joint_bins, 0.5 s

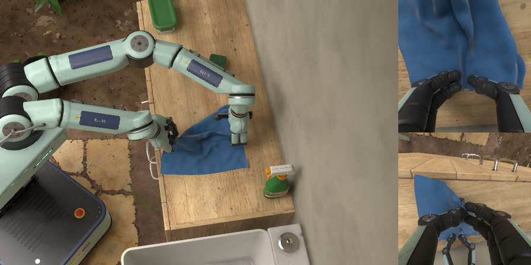R joints -68 81 -31 60 -121 -51 87, 476 460 899, 7 42 -91, -72 65 25, 0, tips 0 -6 173, 15 9 176, -15 8 176. L joints 58 68 67 55 -109 98 -83, 639 628 839, 1 -1 -100, -68 73 -1, 12, tips 0 17 173, 15 -18 175, -15 -17 175. Torso joints 528. Camera 1002 -119 2509, -25 36 -90, 81 59 1

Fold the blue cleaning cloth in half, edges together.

128 128 128 128 128 128 128 0 128 128 128 128 128 128 128 128 128 128 128 128 127 128 128 128 73 128 138 131 128 120 130 128 121 130 128
